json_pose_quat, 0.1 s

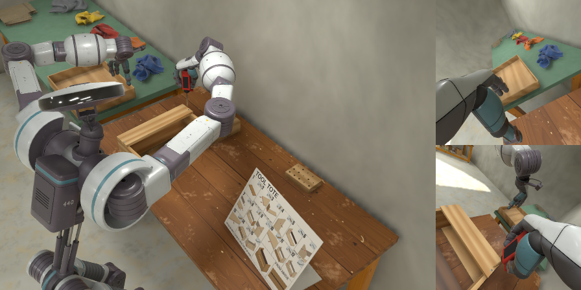R 801 261 340, -2 7 -100, -26 96 7, 34, tips 7 31 151, 33 80 154, 6 89 155. L 680 591 310, 0 1 -100, -16 -99 -1, 103, tips 22 3 153, 30 -120 154, 6 -120 154. Base. Camera -428 -1016 1500, 57 50 -66, 65 -76 -1
{"right": {"position": [0.801, 0.261, 0.340], "rotation": [0.004, 0.131, -0.991, -0.036], "gripper": 0.034, "thumb": [0.007, 0.031, 0.151], "index": [0.033, 0.080, 0.154], "middle": [0.006, 0.089, 0.155]}, "left": {"position": [0.680, 0.591, 0.310], "rotation": [0.004, -0.997, 0.079, -0.001], "gripper": 0.103, "thumb": [0.022, 0.003, 0.153], "index": [0.030, -0.120, 0.154], "middle": [0.006, -0.120, 0.154]}, "base": [0.000, 0.000, 0.000]}

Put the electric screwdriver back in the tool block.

{"right": {"position": [0.800, 0.262, 0.354], "rotation": [0.004, 0.130, -0.991, -0.037], "gripper": 0.018, "thumb": [0.023, 0.077, 0.133], "index": [0.030, 0.054, 0.142], "middle": [0.006, 0.069, 0.147]}, "left": {"position": [0.679, 0.591, 0.309], "thumb": [0.021, 0.004, 0.153]}}
